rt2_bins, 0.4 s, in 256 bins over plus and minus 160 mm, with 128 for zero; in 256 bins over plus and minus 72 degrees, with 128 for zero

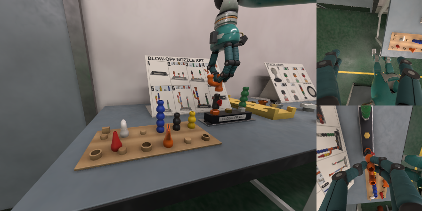R 486 -323 162, -5 0 -100, -100 2 5, 6, tips 0 -12 144, 12 10 146, -12 12 147. L 464 245 338, 0 0 -100, 0 -100 0, 126, tips 0 75 145, 12 -74 147, -12 -74 147. Base. Head -16 15. Camera 189 -25 163, 93 -26 -26, -27 -96 0

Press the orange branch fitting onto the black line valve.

0 128 127 126 130 128 126 255 128 128 128 128 128 128 128 128 128 128 128 128 128 128 128 0 128 128 128 128 128 128 128 128 128 128 128 128 128 128
